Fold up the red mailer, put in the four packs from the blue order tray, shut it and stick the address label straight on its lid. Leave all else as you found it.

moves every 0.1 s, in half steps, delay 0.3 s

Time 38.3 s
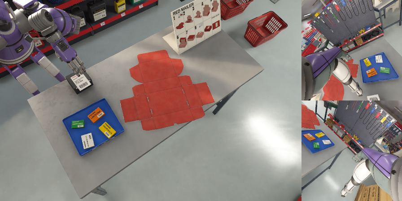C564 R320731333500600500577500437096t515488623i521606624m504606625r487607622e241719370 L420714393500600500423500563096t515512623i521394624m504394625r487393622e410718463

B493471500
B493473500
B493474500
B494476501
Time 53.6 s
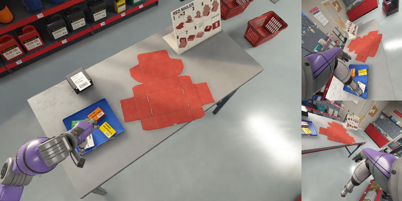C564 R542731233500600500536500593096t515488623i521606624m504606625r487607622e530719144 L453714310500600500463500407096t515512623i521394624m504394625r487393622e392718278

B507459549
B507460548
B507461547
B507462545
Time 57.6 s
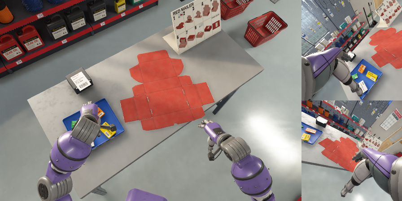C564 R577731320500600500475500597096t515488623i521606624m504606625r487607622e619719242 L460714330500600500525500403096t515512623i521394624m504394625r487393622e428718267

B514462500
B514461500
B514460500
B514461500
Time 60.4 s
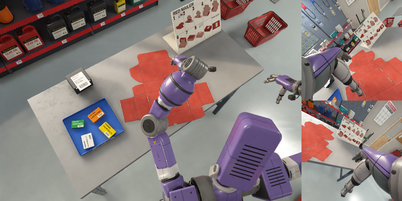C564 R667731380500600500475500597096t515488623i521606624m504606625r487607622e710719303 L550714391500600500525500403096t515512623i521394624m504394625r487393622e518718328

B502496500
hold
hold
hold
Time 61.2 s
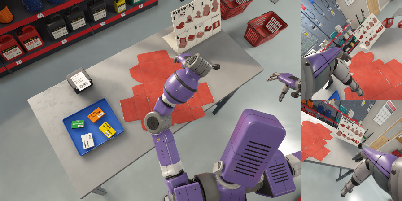C564 R670731383500600500475500597096t515488623i521606624m504606625r487607622e714719306 L553714393500600500525500403096t515512623i521394624m504394625r487393622e522718331

hold
R494514501502496502500 L496512499500506500500t500498501i500502501m500503500r500503500e483506495
R489532504507492505500 L488526500500514500500t500492501i500508501m500508500r500508500e465512491
R479554508511488506500 L480544500500522500500t500489501i500511501m500512500r500512500e448522484
R471568508514484507500 L476554501500526500500t500487500i500513500m500512500r500512500e436528478
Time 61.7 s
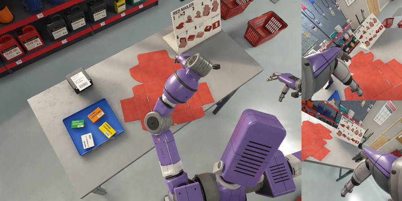C564 R670731383500600500475500597096t515488623i521606624m504606625r487607622e714719306 L554714393500600500525500403096t515512623i521394624m504394625r487393622e522718331

R467572507516482509500 L473560499500530500500t500496501i500501500m500501500r500506500e436532476
R466570505518480511500 L474558501500530498500t500485501i500507501m500504500r500505500
R464578501516480509500 L474570503498530498500t500497500i500503500m500504500
R463568497516480509500 L478560502500530498500t500490500i500506500m500504500r500502500
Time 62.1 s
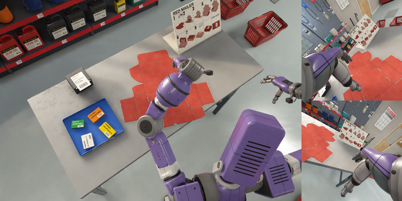C564 R667739384497600506469494595096t515488623i521606624m504606625r487607622e716736310 L551721393500600500513500401083t515502624i521405626m504404625r488404622e513722328

R460566496516480509500 L478562502500530500500t501482498i500510500m500506500
R460566494518480511500 L478564502500530500500t500501500i500499500m500501500
R456564493518478511500 L478562504500530500500t500510499
R451566489518478511500 L478566504500532500500t499514500i500494499
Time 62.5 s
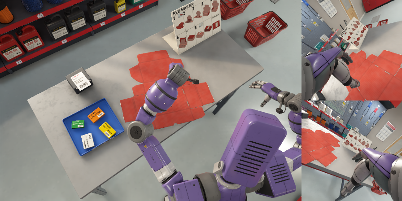C564 R658755385487597519455477587096t515488623i521606624m504606625r487607622e710765313 L545735394500600500489500401066t515492625i521412626m504410625r488410622e503732324

R449562488518478511500 L481564506500530500500
R448560486518478511500 L481566506500530500500
R446558486519478513500 L481564506500530500500
R442556483517480513500 L480566504500530498500
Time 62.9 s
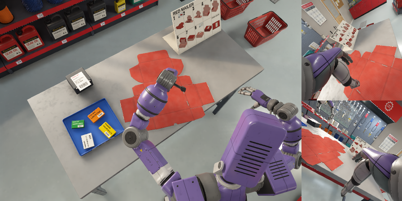C564 R649769384475593529445462575096t515488623i521606624m504606625r487607622e702785307 L540748394500600500467500406067t515493625i521411626m504411625r488410622e498742321

R441550481515484515500 L484564503500530498500
R441548479514486518500 L489564504500530500500
R440544475514488518500 L491564506500528500500
R437542472511488516500e445540452 L491566506500526500500
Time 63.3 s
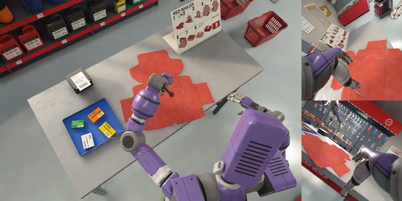C564 R637781381463586536439448560096t515488623i521606624m504606625r487607622e692799297 L536762396500600500447500415070t515496625i521411625m504411625r488410622e496750318

R435540470511488516500 L491570506500520500500
R435536468511488516500 L489572506500516500500
R436530466511488516500 L489572506500512500500
R434528464511488516500 L489574506500512500500
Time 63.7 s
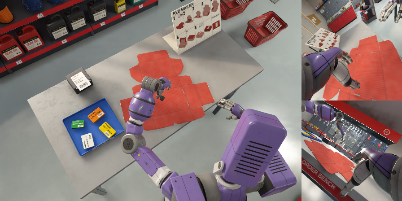C564 R623790375449576540441435548096t515488623i521606624m504606625r487607622e681808287 L534776397500600500430500428070t515496625i521411625m504411625r488410622e496757317

R431524463511490514500 L491576506500512502500
R436520464511490514500e452514465 L493572507500512502500
R447516470509490513500 L497562505500510500500
R461510479506492509500e487502484 L499544504500506500500
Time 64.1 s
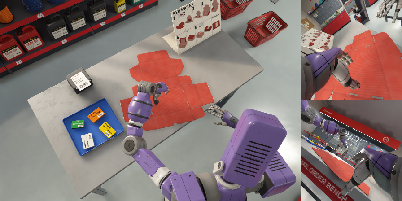C564 R609797368437566541445425537096t515488623i521606624m504606625r487607622e671813277 L532791398500600500423500436070t515496625i521411625m504411625r488410622e498764316

R479504488 L498520502
L500508500500502500500
hold
hold
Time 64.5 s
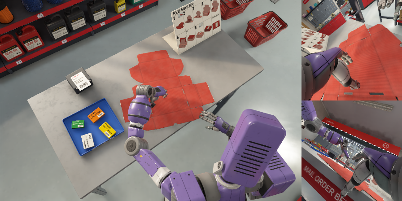C564 R597799362429558541450418529096t515488623i521606624m504606625r487607622e664814271 L531804399500600500419500442070t515496625i521411625m504411625r488410622e500768316

L500500500
L500502500
L500506500
L500508500
L500508500
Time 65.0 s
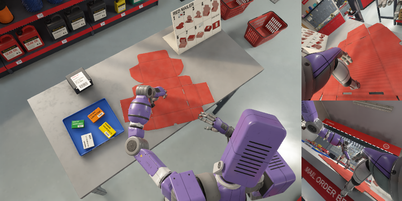C564 R596800361429557540450418529096t515488623i521606624m504606625r487607622e665814271 L531805399500600500418500442070t515496625i521411625m504411625r488410622e500768316

L500508500
L500510502
L500512502
L500500500500500500500
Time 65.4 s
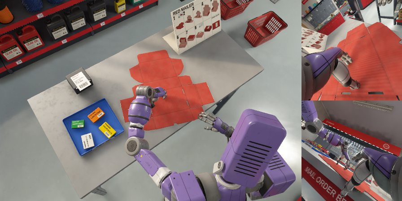C564 R596800361429558540450418529096t515488623i521606624m504606625r487607622e665814271 L531806399500600500418500442070t515496625i521411625m504411625r488410622e500769316

hold
Lm500498500
Lm500499500
hold
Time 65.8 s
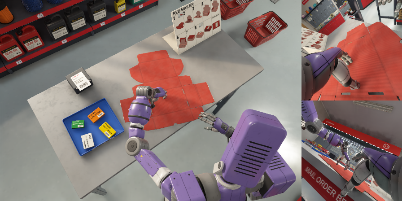C564 R596800361429558540450418529096t515488623i521606624m504606625r487607622e665814271 L531806399500600500418500443070t515496625i521411625m504411625r488410622e501769316

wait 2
L500504500
L500506500
L498508500
L498510500
L500512500m499500501
hold
L502512498
L505512497t500498500
L513512495
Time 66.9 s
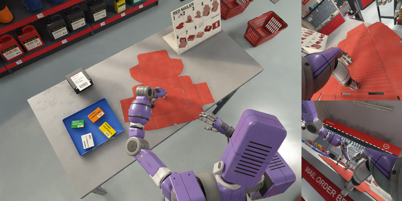C564 R596800361429557540450418529096t515488623i521606624m504606625r487607622e665814271 L531807399500600501418501443071t515497625i521411625m504411625r488410622e501769316

L521512492t502497500m500498501
L526512489m501496501
L528512488t503496500
L529512490
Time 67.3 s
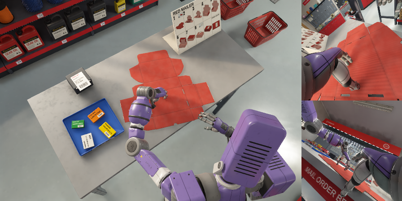C564 R596800361429558540450418529096t515488623i521606624m504606625r487607622e665814271 L532807399500600501418501442071t513498624i521411625m503413625r488410622e501770316

L529512490m502495501
L529512490
L529512490m502494501
L529512490t503497500
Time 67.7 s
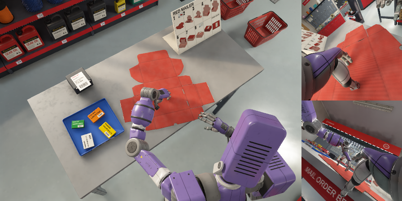C564 R596800361429558540450418529096t515488623i521606624m504606625r487607622e665814271 L537807397500600501418501442069t514496624i521411625m503413625r488410622e501771315

L528512488
L527512491
L521512492
Lt502498501m500495501
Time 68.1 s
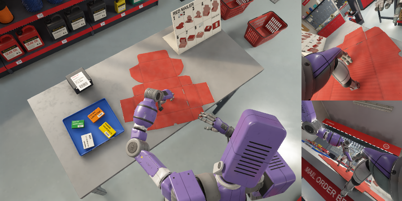C564 R596800361429558540450418529096t515488623i521606624m504606625r487607622e665814271 L543807396500600501418501442070t515495624i521411625m504411625r488410622e501773315

L507510496
hold
L504512497
hold
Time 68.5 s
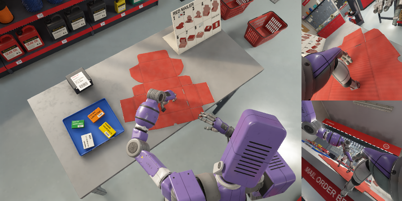C564 R596800361429558540450418529096t515488623i521606624m504606625r487607622e665814271 L546807395500600501418501442070t515495624i521411625m504410625r488410622e502773315

Lm500496500
hold
R497502505 L500508498
R494504509 L496502501496500501500m501498500
R487506517 L487496505m501498501
R482508522 L477494509t501500500m500500501
R478508525 L467494511t499502499m499502500
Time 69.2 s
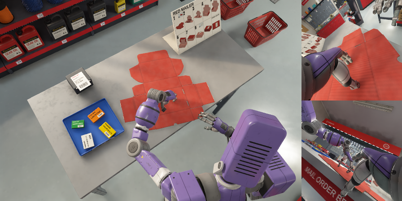C564 R596800362429557540450418529096t515488623i521606624m504606625r487607622e664814271 L546807395500600500418500442070t515495625i521411625m504408625r488410622e502773315

R478506525 L465496511m499503499
R477504527 L465498511t498502500
R475502527e505500538 L467500511m500502500
R474502525 L468502513t499500500
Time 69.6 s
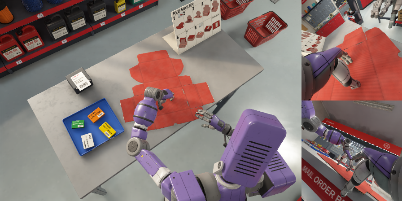C564 R592801366429558540450418529096t515488623i521606624m504606625r487607622e662816275 L541806396500600499418499442070t516495624i521411625m504409626r488410622e502772316

R478502525 L470506514
R480500520 L478510511
R483500516 L487512507
R490500510 L493512504
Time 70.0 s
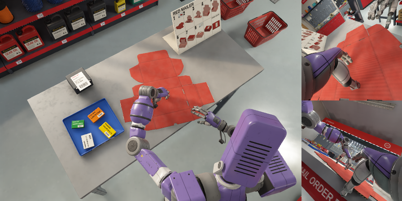C564 R587802372429558540450418529096t515488623i521606624m504606625r487607622e662816283 L534806399500600499418499442070t515496624i521411625m504411625r488410622e501770316

hold
Lm499500501
hold
hold
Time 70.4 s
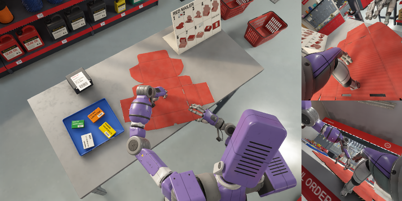C564 R584802375429558540450418529096t515488623i521606624m504606625r487607622e659817287 L531807400501600500418500443070t515495624i521411625m505411625r488410622e502769317

Lm498500501
hold
L498512500
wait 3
L496514501t499500501
Lm499500502
hold
hold
Lt499501500i500501501m499500501
R498498502 Lt500496500i500504501m500501500
R498496502 L498514498t500492500i500506501m500503500
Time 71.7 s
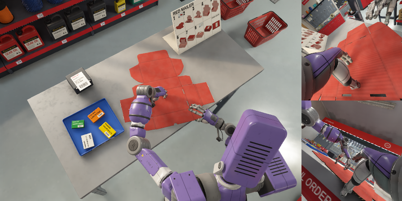C564 R584802375429557541450418529096t515488623i521606624m504606625r487607622e659817287 L532806400501600500418501443070t515495625i521411625m504411626r488410622e502769317

R498492502 Lt500489500i500506500
R498490502 Lm500504500
R498488500 Lt500494500i500503500m500503500
R498488500 Lt500497500i500500499m500501500
